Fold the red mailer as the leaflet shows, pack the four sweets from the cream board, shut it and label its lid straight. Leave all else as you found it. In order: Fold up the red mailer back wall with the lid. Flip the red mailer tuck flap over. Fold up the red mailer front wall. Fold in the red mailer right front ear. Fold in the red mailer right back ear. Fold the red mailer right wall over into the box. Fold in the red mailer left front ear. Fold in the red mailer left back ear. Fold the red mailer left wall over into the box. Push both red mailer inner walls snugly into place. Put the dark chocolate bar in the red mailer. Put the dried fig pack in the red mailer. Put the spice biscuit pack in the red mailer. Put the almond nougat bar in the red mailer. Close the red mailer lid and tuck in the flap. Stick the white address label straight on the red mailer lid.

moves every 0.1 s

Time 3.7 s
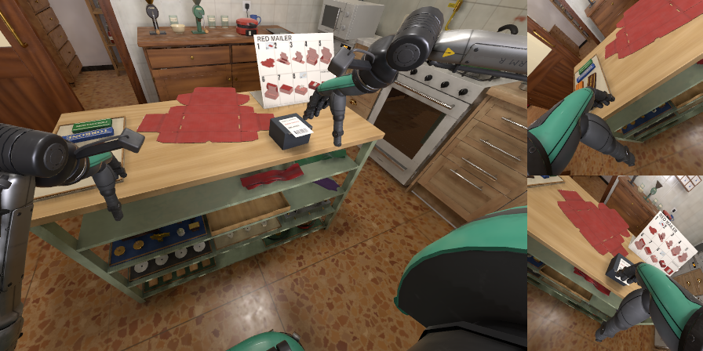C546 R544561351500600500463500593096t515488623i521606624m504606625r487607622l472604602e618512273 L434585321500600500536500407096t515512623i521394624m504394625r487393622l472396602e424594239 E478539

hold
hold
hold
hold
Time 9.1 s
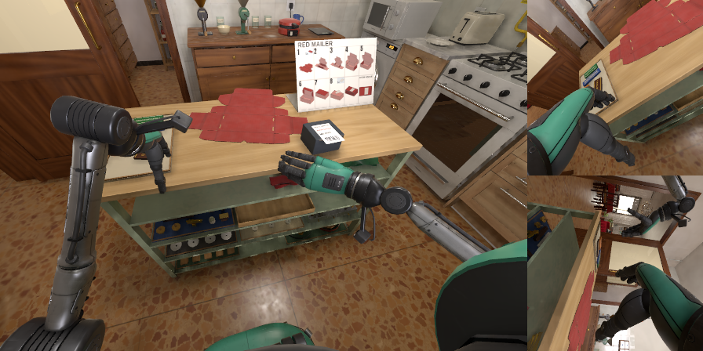C547 R527596342474549583405470488096t515488623i521606624m504606625r487607622l472604602e612577240 L443586334500600500526500403096t515512623i521394624m504394625r487393622l472396602e430594251 E485542

R483515462468495524500
R484507464471495523500
R486501467474495521500
R488496470477495520500e494503486
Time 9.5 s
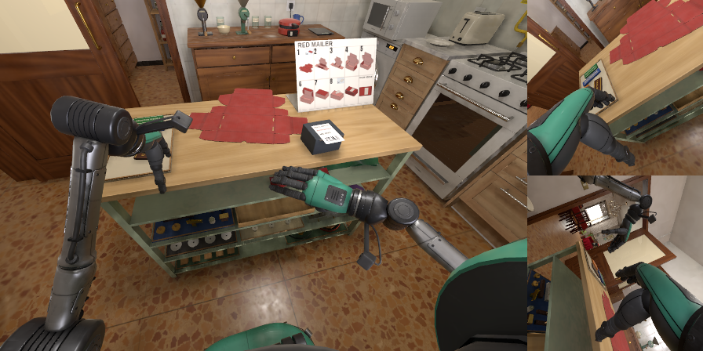C547 R520599327452565559419441499096t515488623i521606624m504606625r487607622l472604602e608581231 L443586334500600500526500403096t515512623i521394624m504394625r487393622l472396602e430594251 E485542

R489493473479495519500e495502488
R492491477482495517500e495502489
R494490481486496514500e495502490
R495491485489497512500e495502491
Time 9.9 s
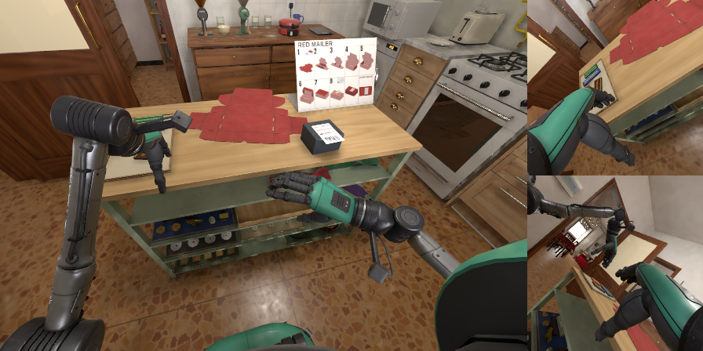C547 R516595315431563536438423514096t515488623i521606624m504606625r487607622l472604602e606581226 L443586334500600500526500403096t515512623i521394624m504394625r487393622l472396602e430594251 E485542

R497492488491497511500e496502493
R498493491493497509500e497501495
R499495494495498505500e498501497
R499497497497499503500e499500498
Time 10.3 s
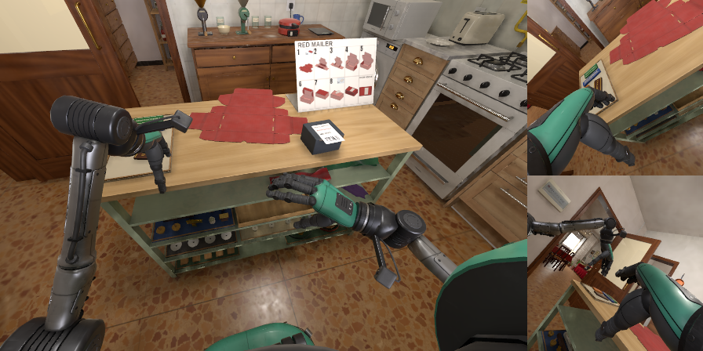C547 R515592312423558528446418519096t515488623i521606624m504606625r487607622l472604602e604582223 L443586334500600500526500403096t515512623i521394624m504394625r487393622l472396602e430594251 E485542

hold
hold
hold
hold
L499503493509507500500e483507478
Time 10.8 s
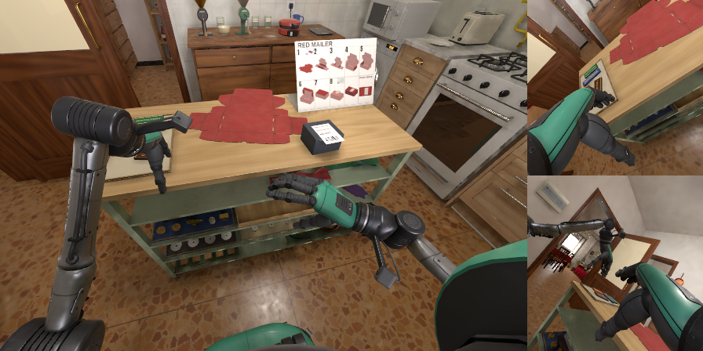C547 R515592312423557528446418520096t515488623i521606624m504606625r487607622l472604602e604582223 L443586334500600500526500403096t515512623i521394624m504394625r487393622l472396602e430594251 E485542

L498507488517513500500e473514454
L496512495521516500500e477515446
L494516506523517500500
L491521506523518500500
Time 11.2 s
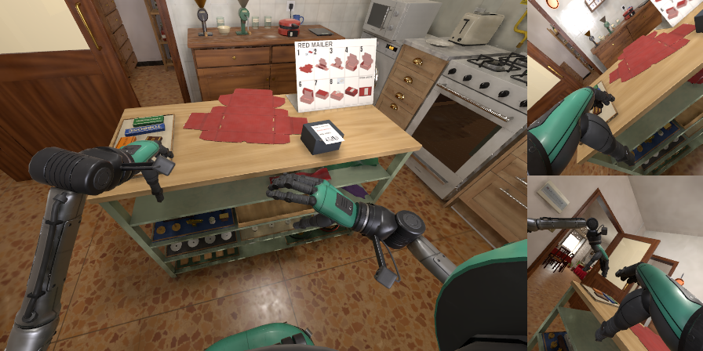C547 R515592312423557528446418519096t515488623i521606624m504606625r487607622l472604602e605582223 L442591334503596528504528404096t515512623i521394624m504394625r487393622l472396602e421600232 E485542

L490523497522518499500
L489522483522519498500
R500499499 L490519473521518497500
L493511474515513497500
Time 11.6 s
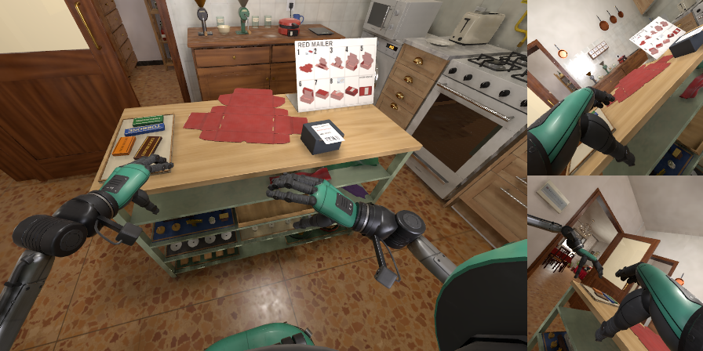C547 R515592312423557528446418520096t515488623i521606624m504606625r487607622l472604602e604582223 L439599329516583554480556419096t515512623i521394624m504394625r487393622l472396602e409595205 E485542

L496505480509509497500
L499503484506507498500
L500503484505507498500
L501501485505508497500
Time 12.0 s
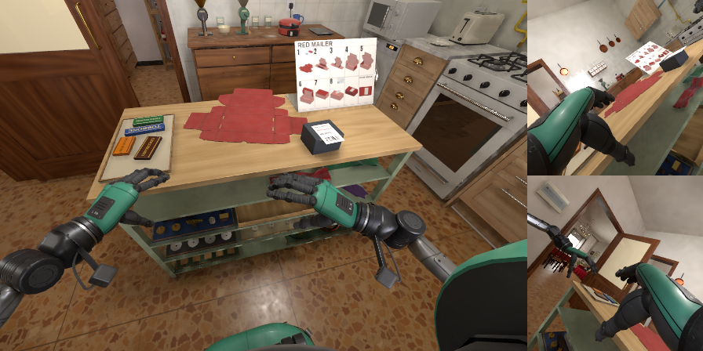C547 R515592312423557528446418520096t515488623i521606624m504606625r487607622l472604602e604582223 L438600322525576560473565429096t515512623i521394624m504394625r487393622l472396602e397583195 E485542

L502501485506508497500
L500502482506507498500e449419519
L497501475506508497500e465425517
L501497469507511496500
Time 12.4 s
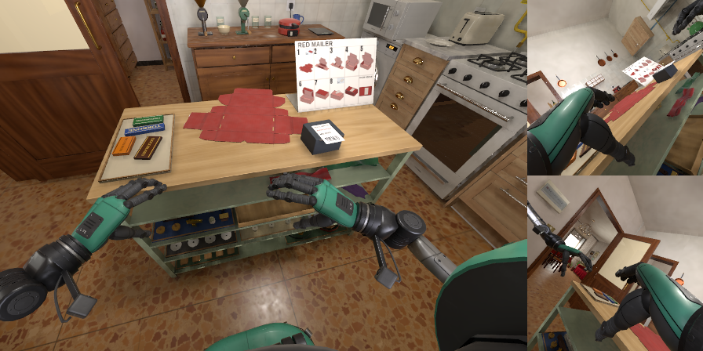C547 R515592312423557528446418520096t515488623i521606624m504606625r487607622l472604602e605582223 L439600314535569564469573439096t515512623i521394624m504394625r487393622l472396602e378553200 E485542

L504496467507512496500
L507495468507512496500
L509494469507513496500
L508495478505510497500
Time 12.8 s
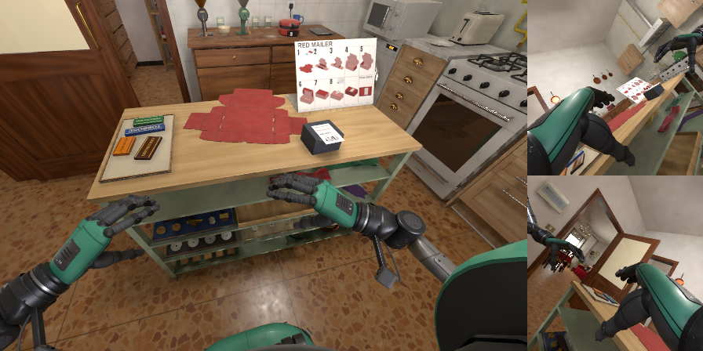C547 R515592312423557528446418519096t515488623i521606624m504606625r487607622l472604602e604582223 L441598300549560564463580453096t515512623i521394624m504394625r487393622l472396602e375540201 E485542

L505497490502505498500
L502499498
hold
hold
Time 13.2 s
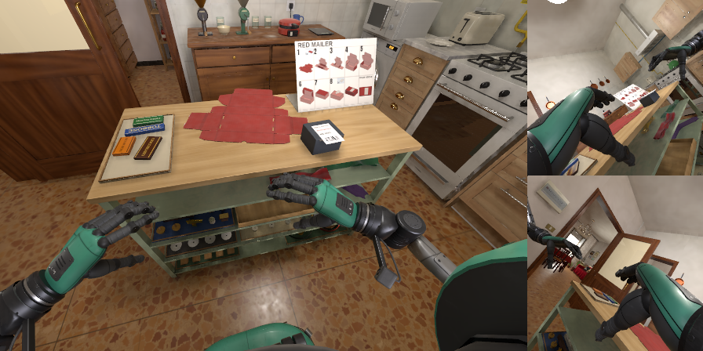C547 R515592312423557528446418520096t515488623i521606624m504606625r487607622l472604602e604582223 L442597297553558563463582456096t515512623i521394624m504394625r487393622l472396602e375539201 E485542

hold
E498499
E481495
E451489
E416482
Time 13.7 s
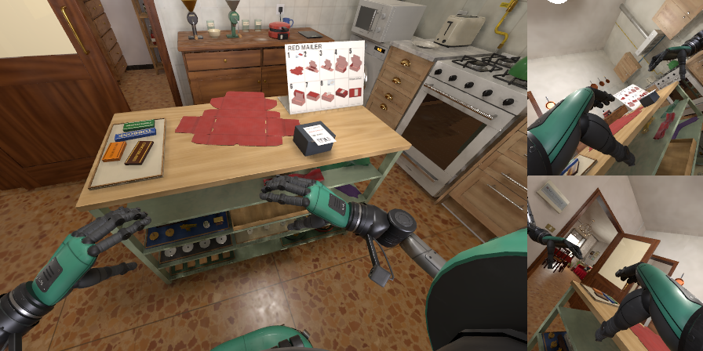C546 R509592312421557523445418516096t515488623i521606624m504606625r487607622l472604602e605582230 L438598293548558566466582454096t515512623i521394624m504394625r487393622l472396602e377539192 E481541

E388476
E373473
E376474
E395478
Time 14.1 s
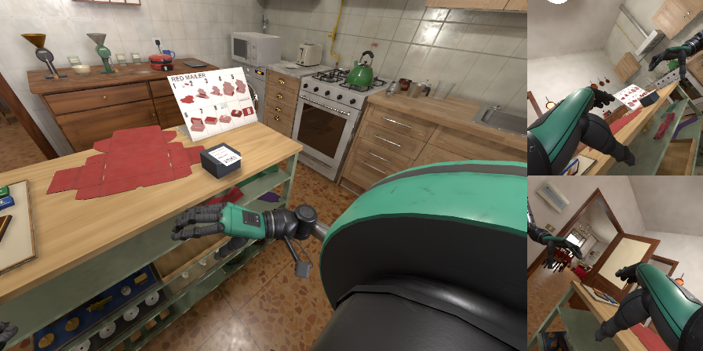C538 R468595305420557482444418488096t515488623i521606624m504606625r487607622l472604602e592585279 L415600255511558581492582443096t515512623i521394624m504394625r487393622l472396602e410542137 E452535

E428485
hold
hold
hold
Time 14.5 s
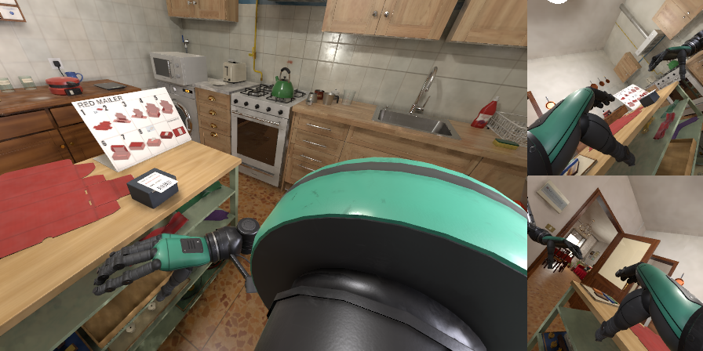C534 R451597295427557463449418475096t515488623i521606624m504606625r487607622l472604602e577587299 L411602233491558581506582443096t515512623i521394624m504394625r487393622l472396602e435544117 E438532

hold
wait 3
B500499500
B501495500
B502490500
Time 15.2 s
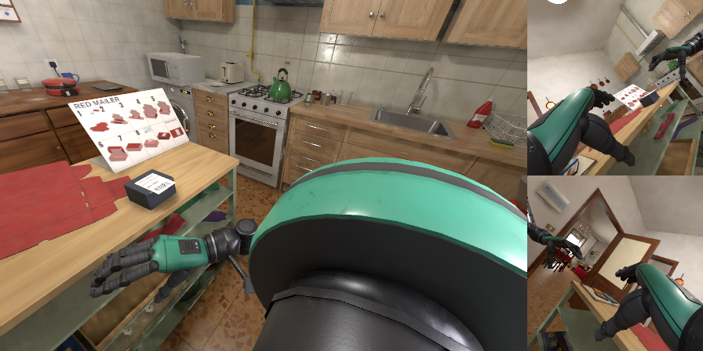C534 R450597295427557463449418474096t515488623i521606624m504606625r487607622l472604602e577587300 L411602232491557581507582443096t515512623i521394624m504394625r487393622l472396602e436544117 E438532

B502485500
B503480500
B504475499
B505470499
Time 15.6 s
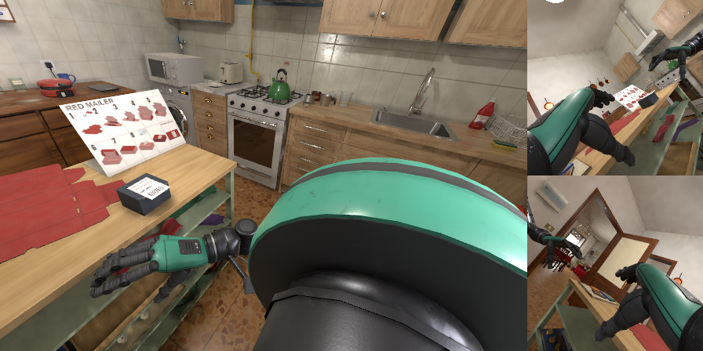C534 R450597295427557463449418474096t515488623i521606624m504606625r487607622l472604602e576587300 L411602232491557581507582443096t515512623i521394624m504394625r487393622l472396602e436544117 E438532

B505466500
B506462500
B507457499
B508453499
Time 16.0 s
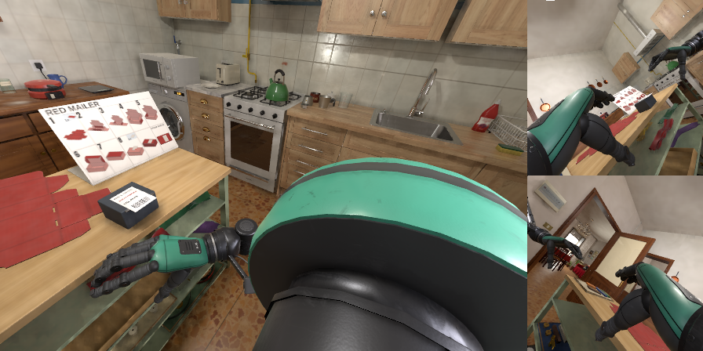C534 R450597295427557463449418474096t515488623i521606624m504606625r487607622l472604602e577587300 L411602232491557581507582443096t515512623i521394624m504394625r487393622l472396602e436544117 E438532

B508449500
B509446500
B509443499
B509440499
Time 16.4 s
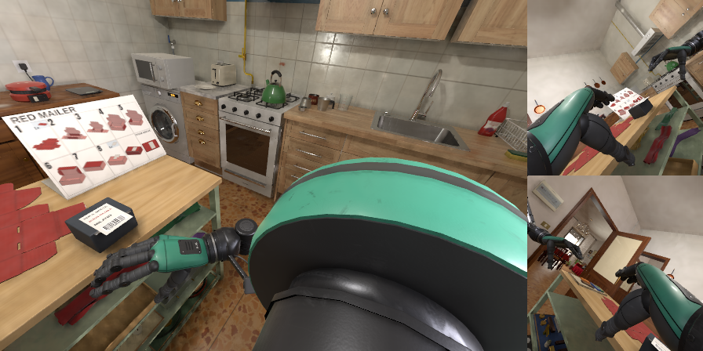C534 R450597295427557463449418474096t515488623i521606624m504606625r487607622l472604602e576587300 L411602232491558581507582443096t515512623i521394624m504394625r487393622l472396602e436544117 E438532

B510437499
B511435499
B511433499
B511431499
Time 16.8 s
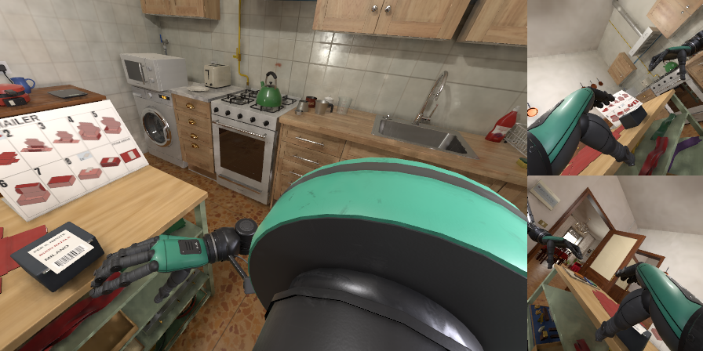C534 R450597295427557463449418474096t515488623i521606624m504606625r487607622l472604602e577587299 L411602232491558581507582443096t515512623i521394624m504394625r487393622l472396602e436544117 E438532

B511430499
B511430499
B511430499
B511429499
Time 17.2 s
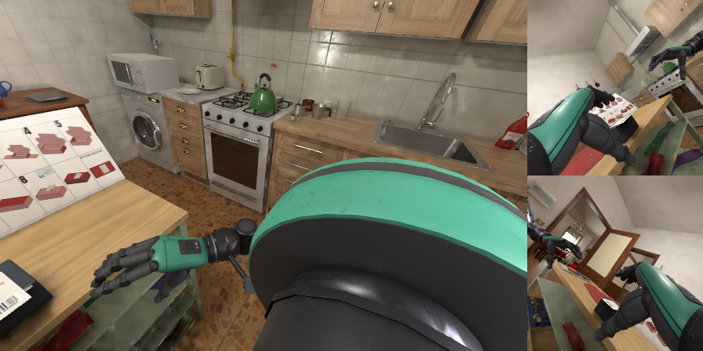C534 R450597295427557463449418474096t515488623i521606624m504606625r487607622l472604602e576587299 L411602232491558581507582443096t515512623i521394624m504394625r487393622l472396602e436544117 E438532

B511429499
B511430499
B511431499
B511433499
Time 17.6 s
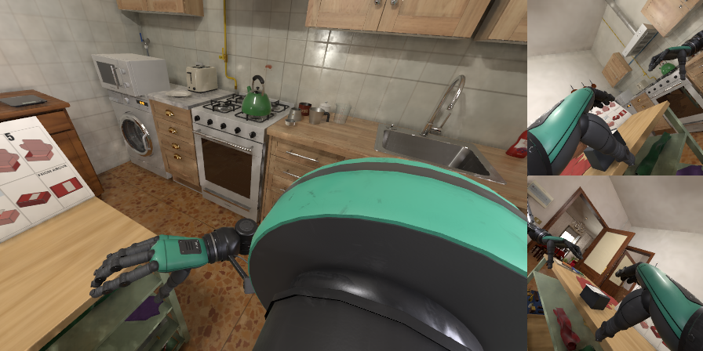C534 R450597294427557463449418474096t515488623i521606624m504606625r487607622l472604602e578587303 L411602232491558581507582443096t515512623i521394624m504394625r487393622l472396602e437544120 E438532

B511435500
B510436500
B510438499
B509442499
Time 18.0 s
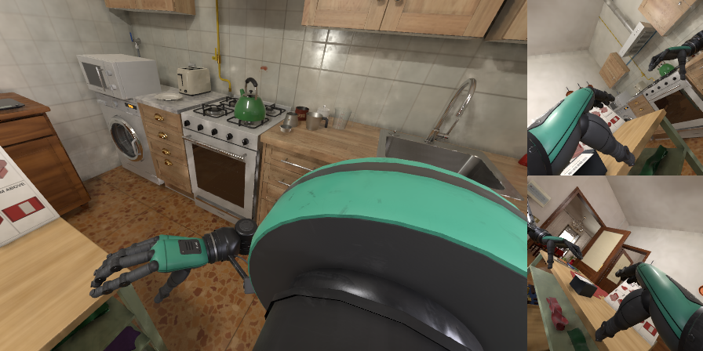C534 R450597295427557463449418474096t515488623i521606624m504606625r487607622l472604602e576587299 L411602232491558581507582443096t515512623i521394624m504394625r487393622l472396602e436544117 E438532

B509445499
B508448499
B508452499
B507456500
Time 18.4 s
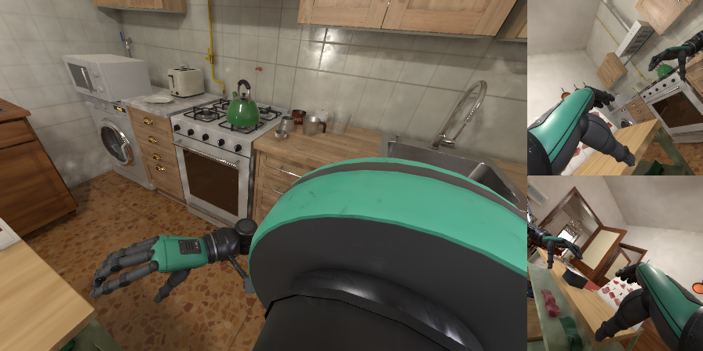C534 R450597294427557463449418474096t515488623i521606624m504606625r487607622l472604602e576587299 L411602232491558581507582443096t515512623i521394624m504394625r487393622l472396602e436544116 E438532

B506459500
B506464499
B505469499
B504473500
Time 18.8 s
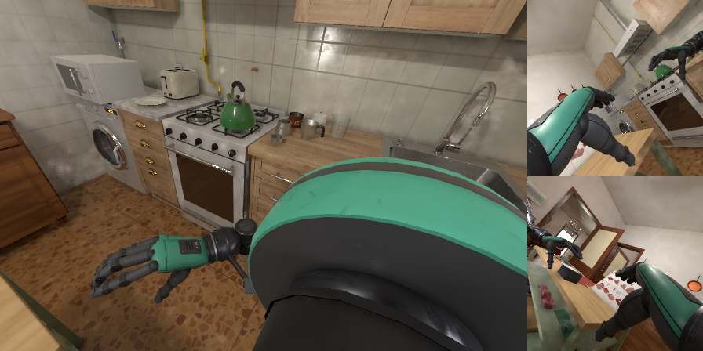C534 R450597294427557463449418474096t515488623i521606624m504606625r487607622l472604602e576587299 L411602232491558581507582443096t515512623i521394624m504394625r487393622l472396602e435544116 E438532

B503478500
B503483500
B502488500
B501493500
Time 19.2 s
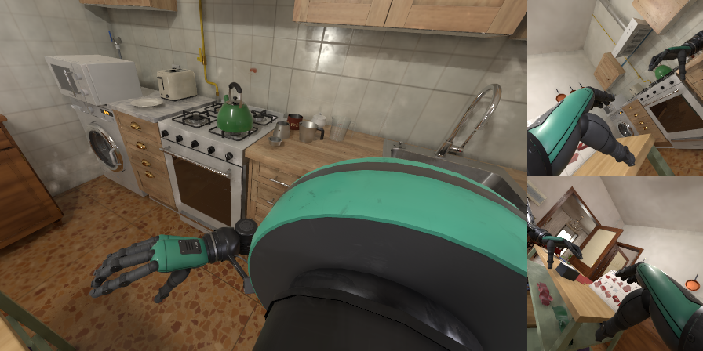C534 R450597294427557463449418474096t515488623i521606624m504606625r487607622l472604602e576587299 L411602232491558581507582443096t515512623i521394624m504394625r487393622l472396602e435544116 E438532

B500497501
B500496504
B500492510
B501487516
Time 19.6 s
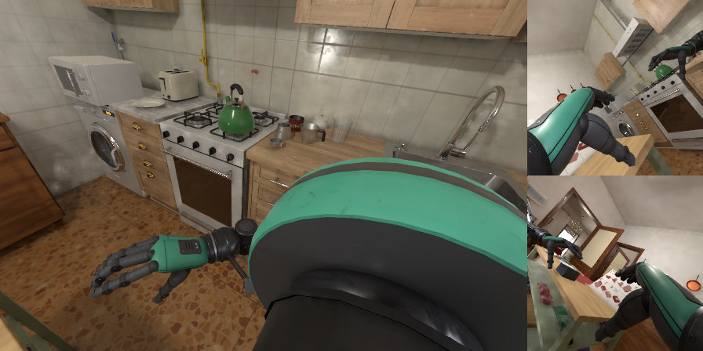C534 R450597295427557463449418474096t515488623i521606624m504606625r487607622l472604602e577587300 L411602232491557581507582443096t515512623i521394624m504394625r487393622l472396602e436544118 E438532

B501483522
B500478529
B500473535
B501469540
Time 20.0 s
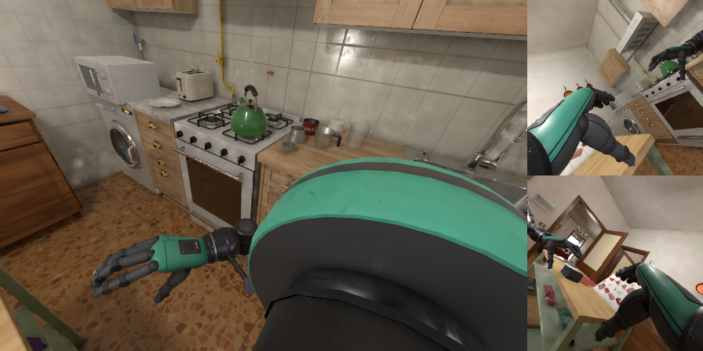C534 R450597295427557463449418474096t515488623i521606624m504606625r487607622l472604602e577587300 L411602232491557581507582443096t515512623i521394624m504394625r487393622l472396602e436544117 E438532

B502465545
B502460551
B502456556
B503453560
